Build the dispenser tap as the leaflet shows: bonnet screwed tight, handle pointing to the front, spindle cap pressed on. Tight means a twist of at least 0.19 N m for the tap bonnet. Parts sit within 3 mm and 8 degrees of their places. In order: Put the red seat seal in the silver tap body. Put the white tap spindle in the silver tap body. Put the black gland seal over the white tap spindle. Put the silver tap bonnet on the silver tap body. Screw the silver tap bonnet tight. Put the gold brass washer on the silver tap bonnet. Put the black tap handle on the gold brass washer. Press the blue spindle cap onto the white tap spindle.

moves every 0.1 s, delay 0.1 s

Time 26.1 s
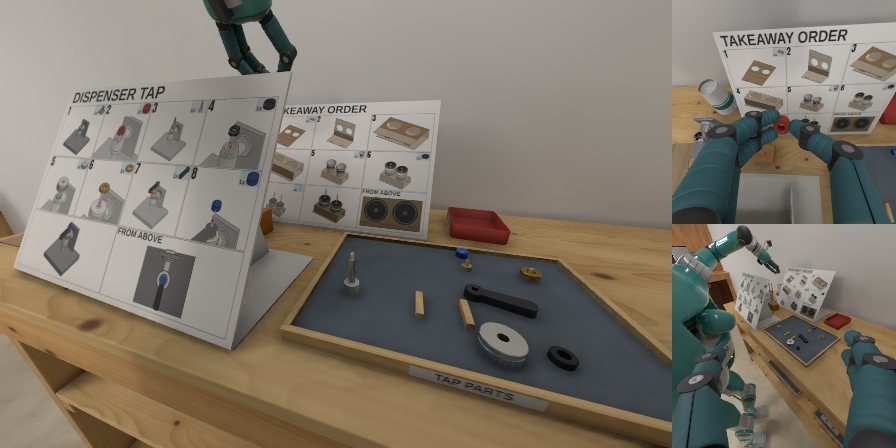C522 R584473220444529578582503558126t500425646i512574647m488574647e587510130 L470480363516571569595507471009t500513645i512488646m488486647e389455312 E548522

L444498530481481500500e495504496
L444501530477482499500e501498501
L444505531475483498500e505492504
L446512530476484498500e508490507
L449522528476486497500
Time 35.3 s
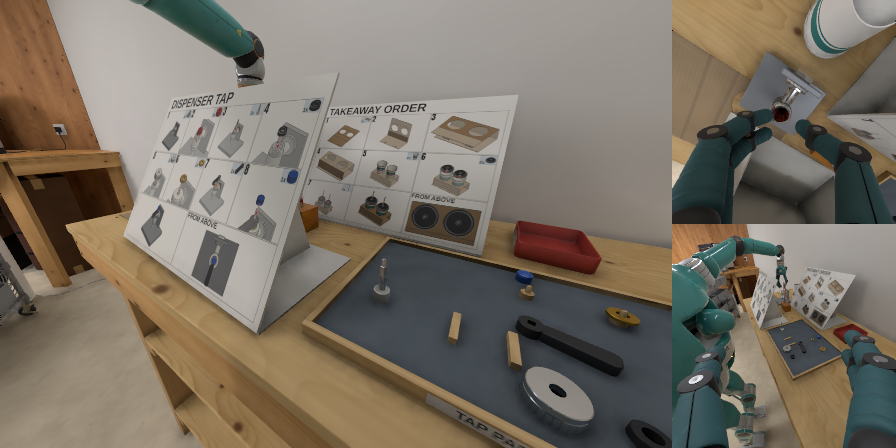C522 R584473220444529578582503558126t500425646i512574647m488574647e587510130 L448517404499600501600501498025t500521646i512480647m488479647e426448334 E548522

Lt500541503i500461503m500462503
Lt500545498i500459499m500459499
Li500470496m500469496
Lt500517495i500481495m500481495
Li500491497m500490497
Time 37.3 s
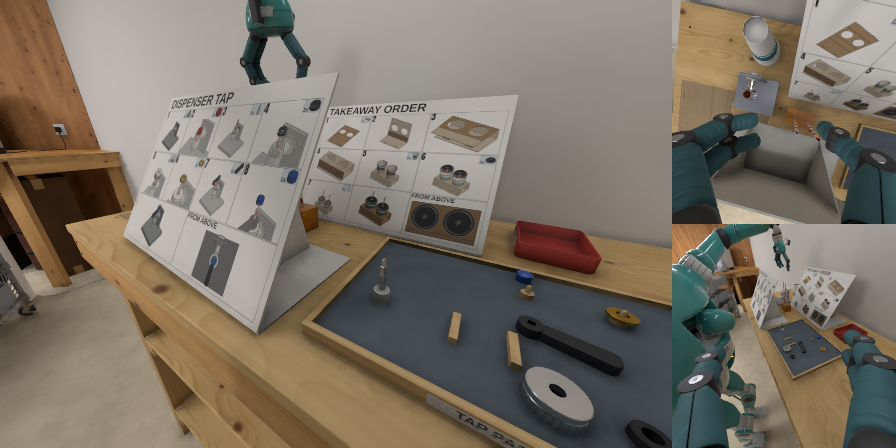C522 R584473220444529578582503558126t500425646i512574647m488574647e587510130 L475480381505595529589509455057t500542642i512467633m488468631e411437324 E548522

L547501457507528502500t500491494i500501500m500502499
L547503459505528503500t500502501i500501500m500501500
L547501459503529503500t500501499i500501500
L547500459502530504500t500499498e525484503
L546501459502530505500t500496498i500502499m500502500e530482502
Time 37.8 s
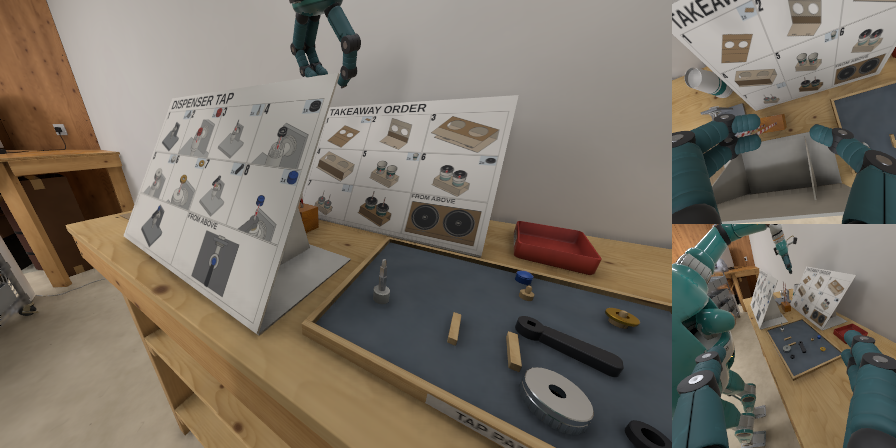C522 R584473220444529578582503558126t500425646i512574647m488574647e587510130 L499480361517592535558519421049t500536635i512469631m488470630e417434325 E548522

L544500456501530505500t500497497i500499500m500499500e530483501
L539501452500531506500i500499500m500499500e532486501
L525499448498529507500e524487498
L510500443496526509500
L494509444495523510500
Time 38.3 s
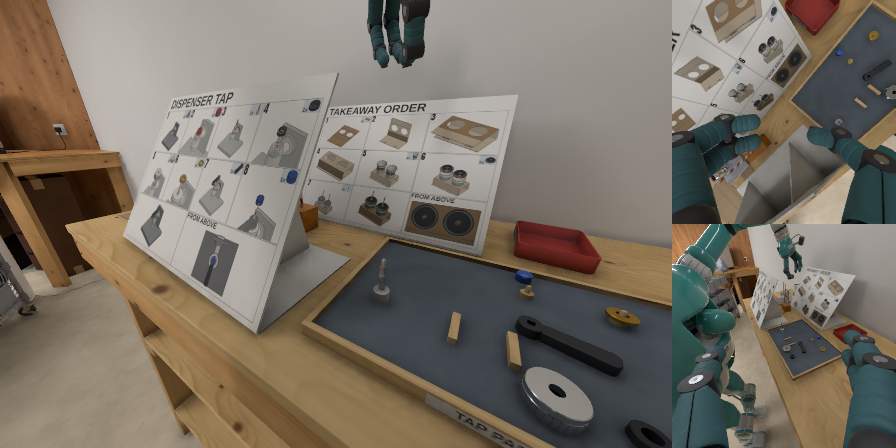C522 R584473219444529578582503558126t500425646i512574647m488574647e587510130 L521480336523594525505525403045t500532630i512469630m488469630e433424325 E548522

L485517447494521510500
L483535460493517511500
L488550475493514511500e514507507
L494558486493511509500e521511509
L498558493495507507500e523514509
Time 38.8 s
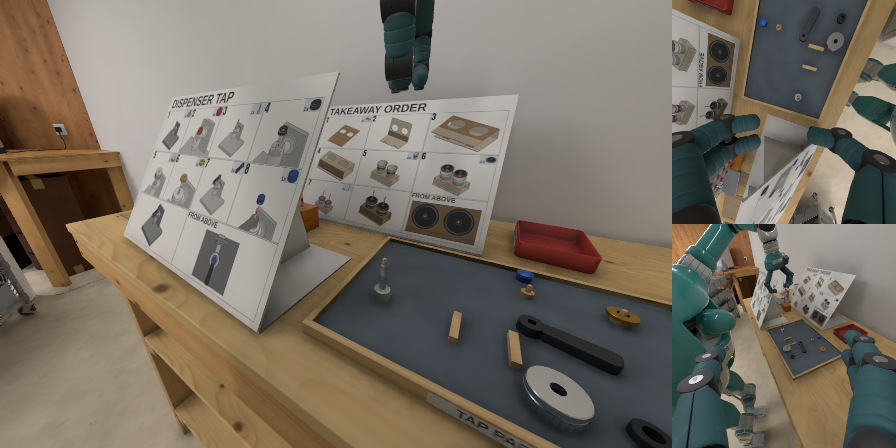C522 R584473220444529578582503558126t500425646i512574647m488574647e587509130 L516494311510599509466512407045t500532630i512469630m488469630e439424326 E548522

L499552497496505505500
L499545499497503504500
L500535500
L500527500499500500500
L499517500
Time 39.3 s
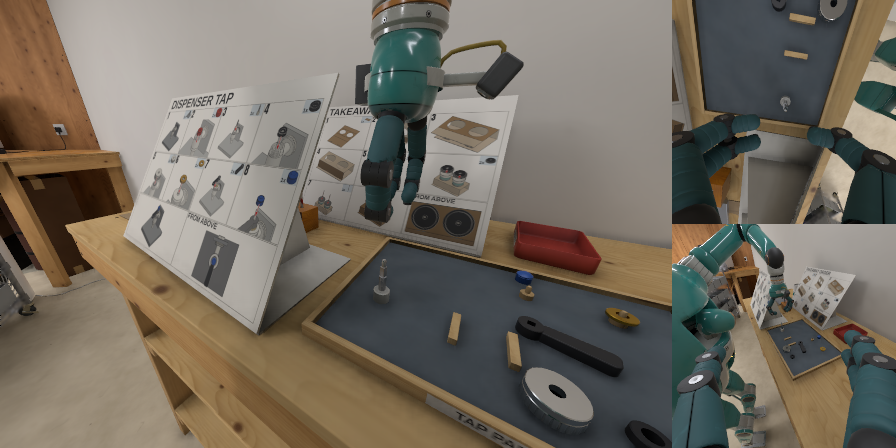C522 R584473220444529578582503558126t500425646i512574647m488574647e587510130 L515521309501600502457502410045t500532630i512469630m488469630e450433331 E548522

L500510500
hold
L500502500
hold
hold
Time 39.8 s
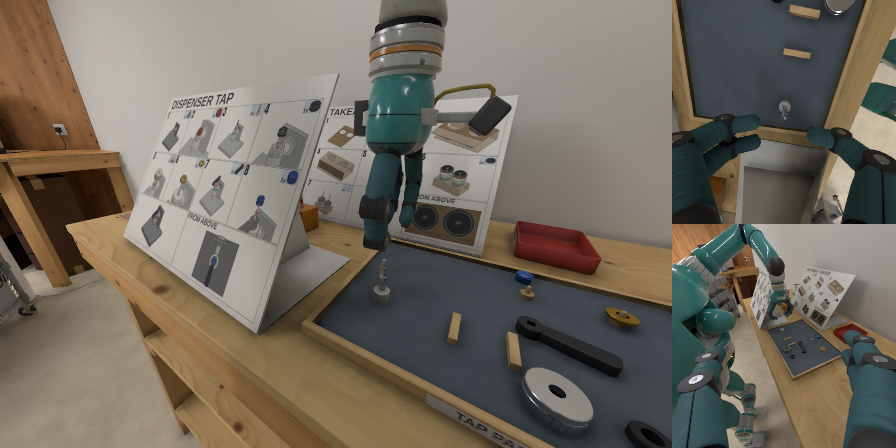C522 R584473220444529578582503558126t500425646i512574647m488574647e587510130 L515526309502600501457502410045t500532630i512469630m488469630e451435332 E548522

hold
L500505500
L500510500e506501500
L499514499
L499516499
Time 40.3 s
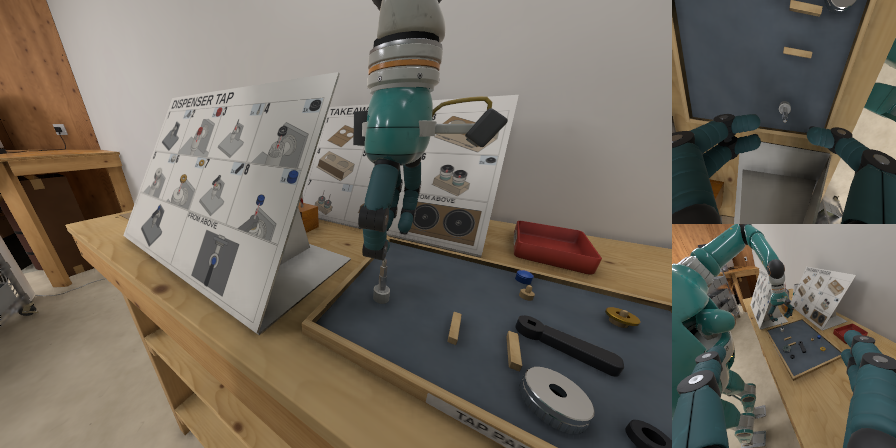C522 R584473220444529578582503558126t500425646i512574647m488574647e587509130 L515530309501600501457501410045t500532630i512469630m488469630e453436333 E548522

L499517500
L500518500
L500517500
L500515500
L500511500
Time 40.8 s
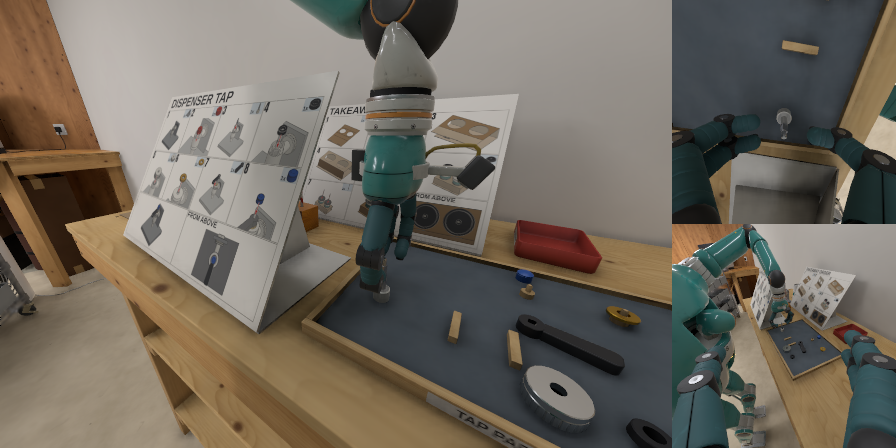C522 R584473220444529578582503558126t500425646i512574647m488574647e587509130 L514538309501600501457502410045t500532630i512469630m488469630e456439334 E548522

L500507500
hold
hold
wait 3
L500504500500500501500t500493499i500505500m500505500
L500508500
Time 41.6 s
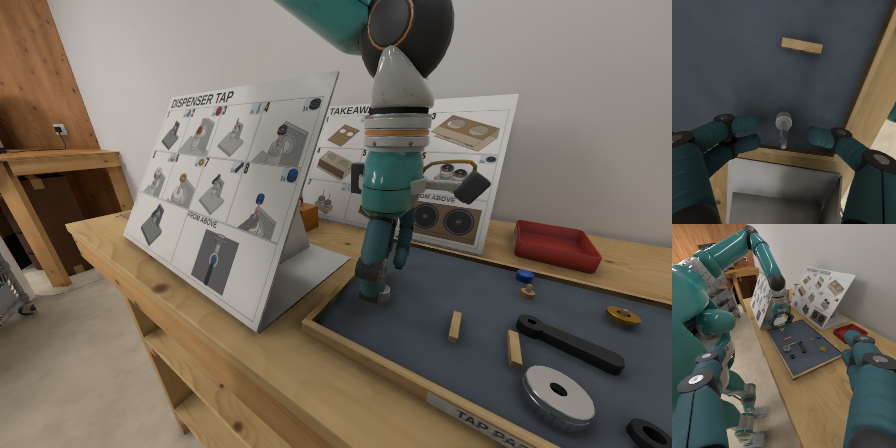C522 R584473220444529578582503558126t500425646i512574647m488574647e587509130 L514541309502600501457502410045t500532630i512469630m488469630e457441334 E548522

L500511500t500494500i500505500m500505500
L500511500i500505500m500505500
L500509500t500498500i500505500m500505500
L500507500i500505500m500505500
Lt500498500i500505500m500505500
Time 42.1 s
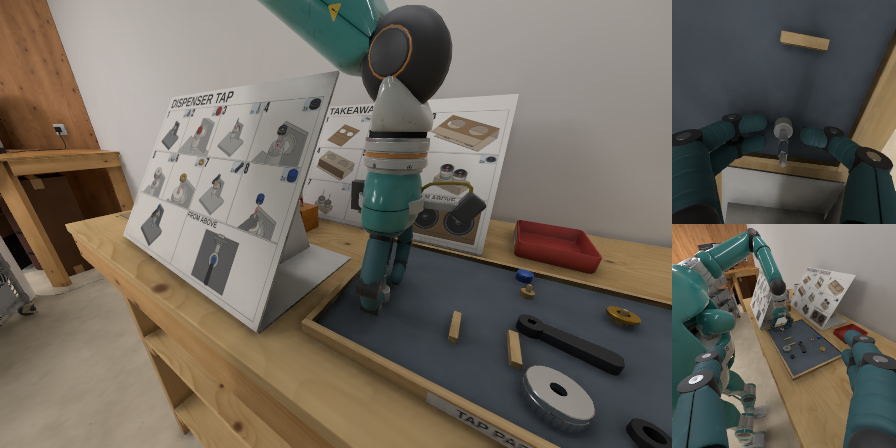C522 R584473220444529578582503558126t500425646i512574647m488574647e587509130 L514546309501600501457501410031t500525630i512476630m488476630e460444335 E548522

L500501500t500497500i500505500m500505500
Lt500497500i500505500m500505500
Lt500496500i500505500m500505500
Lt500496500i500505500m500505500
Lt500496500i500505500m500505500
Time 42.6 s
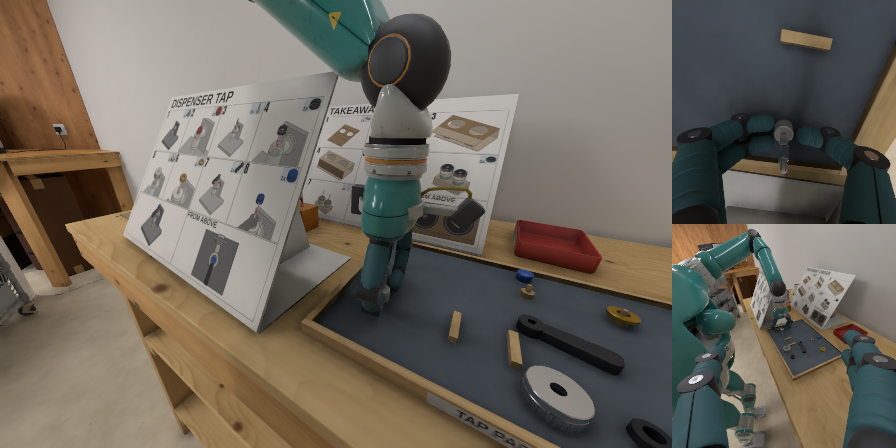C522 R584473220444529578582503558126t500425646i512574647m488574647e587509130 L514547309501600501457501410020t500521630i512484630m488483630e460445335 E548522

Lt500496500i500505500m500505500
Lt500496500i500505500m500505500
Lt500501499i500505500m500499500
Lt500499498i500501499m500501499
Lt500496497i500502498m500503498
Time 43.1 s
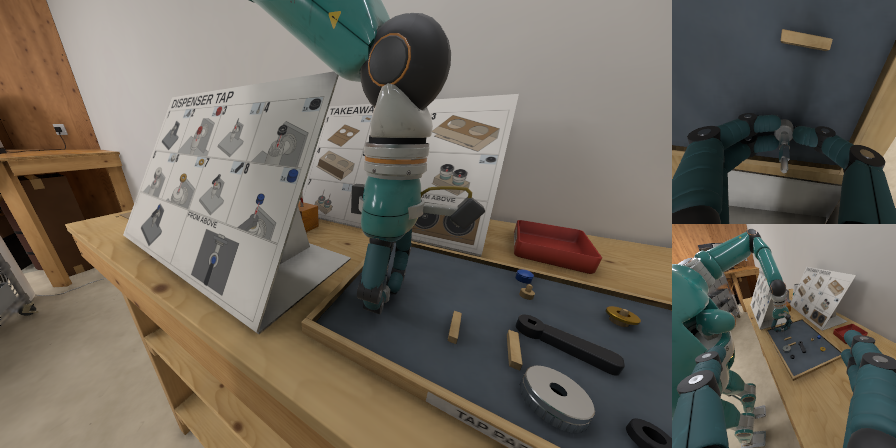C522 R584473220444529578582503558126t500425646i512574647m488574647e587509130 L514547309501600501457501410012t500518630i512489631m488488631e460445335 E548522

Lt500494497m500504498
L500498500t500495498e501496498
L500488500i500504498m500505498e496490497
L501475500t500496499e489485497
L500463500e485480495
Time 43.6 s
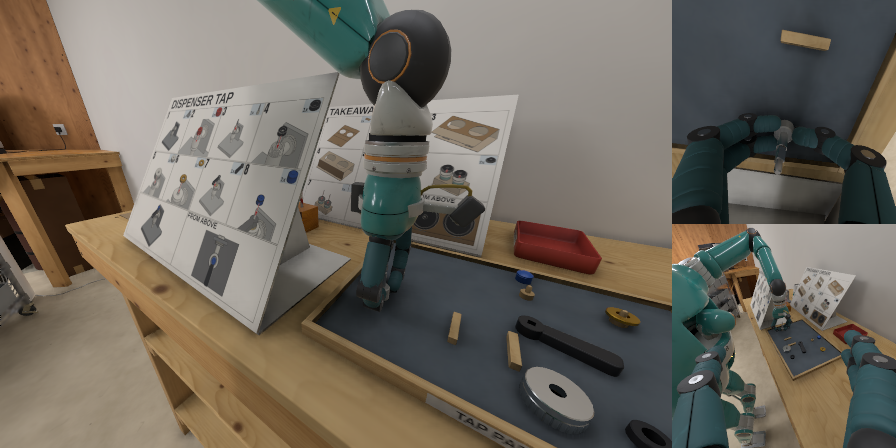C522 R584473219444529578582503558126t500425646i512574647m488574647e587510130 L514545309501600501457501410011t500516629i512489630m488488631e459443334 E548522

L500454500501499499500
L500444500502498497500
L499439500503497495500t500495498
L499436500505495494500i500505498m500506497e470476488
L500435501505494493500t500494497i500505497e471478485
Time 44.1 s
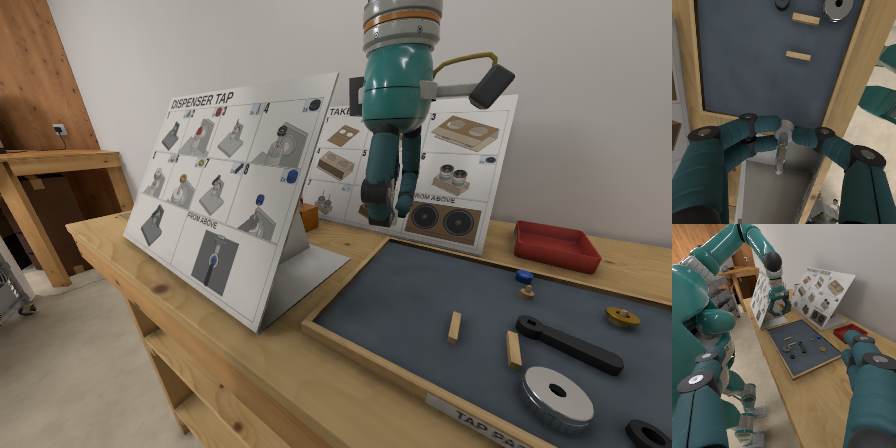C522 R584473220444529578582503558126t500425646i512574647m488574647e587510130 L514518309506600504460506409011t500516629i512489630m488488631e447432331 E548522

L501435503505492492500e471482487
L504439509505490491500t500494498e475487489
L511450525505487491500e485491492
L517464542505483491500
L514482554504480492500
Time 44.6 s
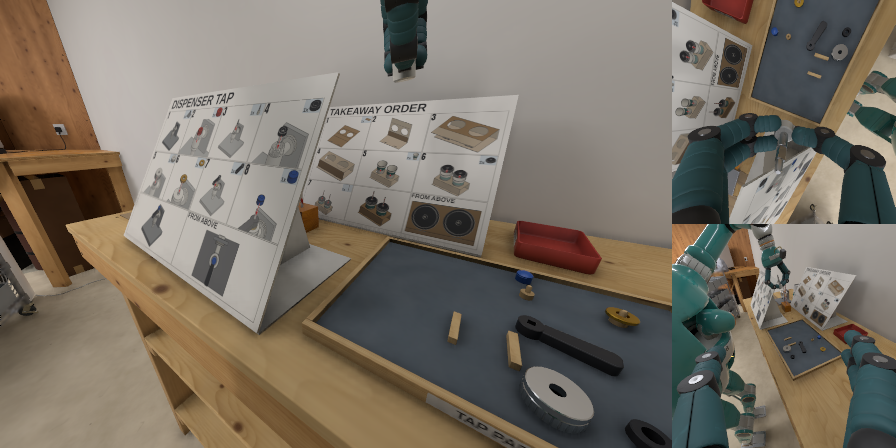C522 R584473220444529578582503558126t500425646i512574647m488574647e587510130 L516485315520597516479520404011t500516629i512489631m488488631e433423324 E548522

L505494560503478492500
L488500561502475493500
L473500557500472494500e476511500
L462500552499471495500
L456499548499472496500m500507496
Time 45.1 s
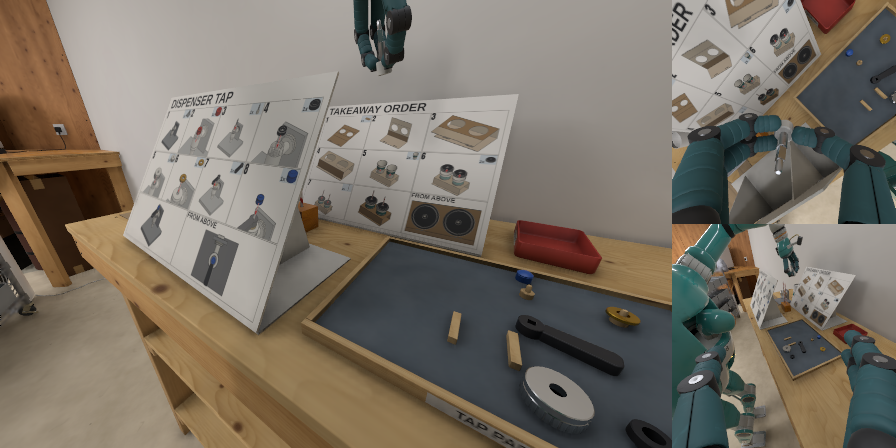C522 R584473220444529578582503558126t500425646i512574647m488574647e587510130 L514480345523593529524523406010t500516629i512489631m488488631e426427325 E548522

L452501546498472497500t500496498m500506496
L451500544497472497500t500495498m500507496
L451500543496473498500t500496498m500506496
L451499543494474499500t500495498m500507496
L452499543492475500500m500506496
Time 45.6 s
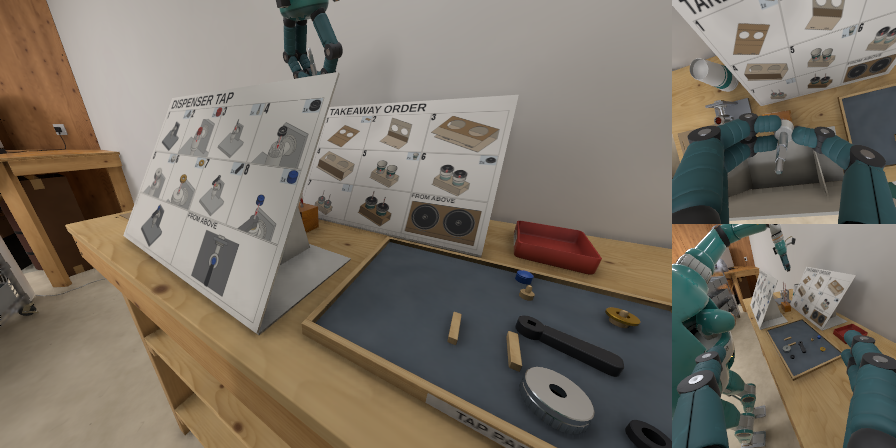C522 R584473220444529578582503558126t500425646i512574647m488574647e587510130 L485481372511594532573514433011t500516629i512489630m488488631e411437324 E548522

L452501544490476500500m500507496e502500501
L452507544490478500500e508497503
L454513542490480501500
L458526539489481501500
L463538534490484501500
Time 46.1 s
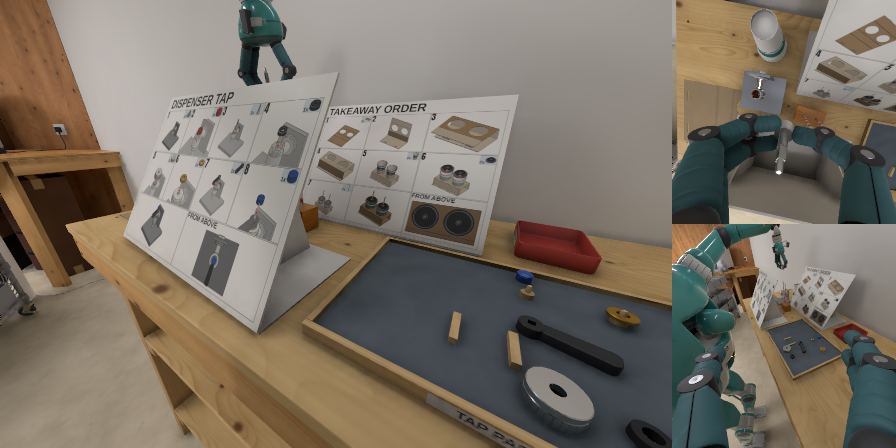C522 R584473220444529578582503558126t500425646i512574647m488574647e587510130 L461483393502599517593505463011t500516629i512489630m488488631e414437325 E548522

L473549525492488501500
L482554516493492500500
L491552508495495500500
L497545503497497500500
L500535500
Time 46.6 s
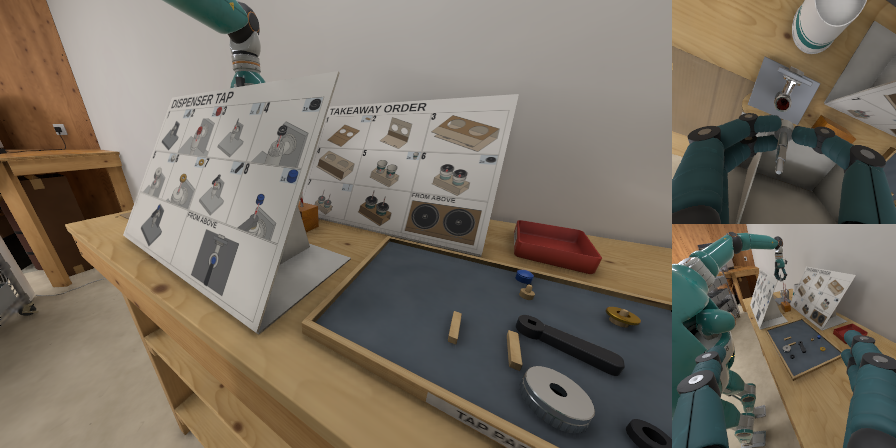C522 R584473220444530578582503558126t500425646i512574647m488574647e587509130 L447508404499600501599501483011t500516629i512489630m488488631e425445333 E548522

L500527500
L500517500t500496499
L501509500500500500500t500497499i500504497m500506496
L501503500
L500501500i500504498
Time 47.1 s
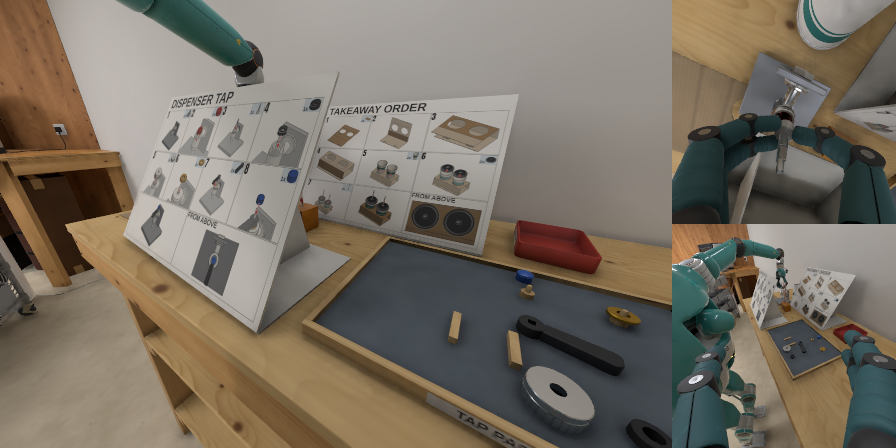C522 R584473220444529578582503558126t500425646i512574647m488574647e587509130 L447521404499600500599501484011t500516630i512489630m488488631e426449334 E548522

hold
hold
hold
L499500500
L498502501501500500500
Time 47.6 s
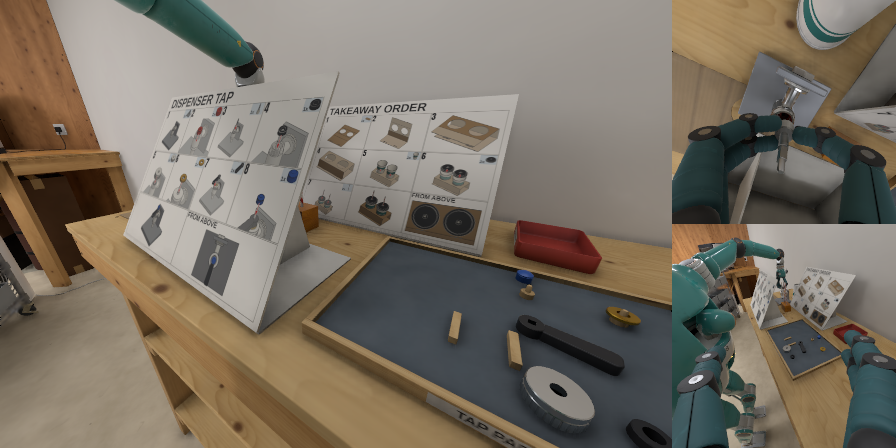C522 R584473220444529578582503558126t500425646i512574647m488574647e587510130 L447522404499600500599501484011t500517630i512490630m488488631e426449334 E548522

L497504501
L498505500
L500505500
L501505500
L500505500
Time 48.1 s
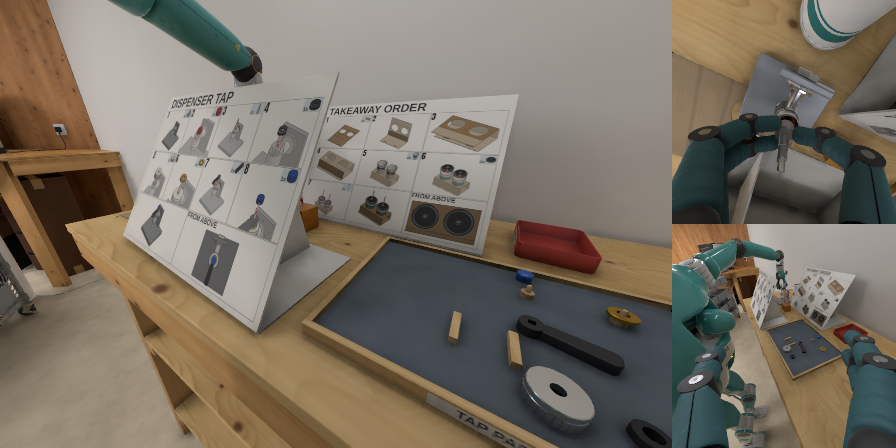C522 R584473220444529578582503558126t500425646i512574647m488574647e587510130 L446524404499600501599501484011t500517630i512490630m488488631e425450334 E548522

L500504500
L500503500
L500503500
L500502500
hold
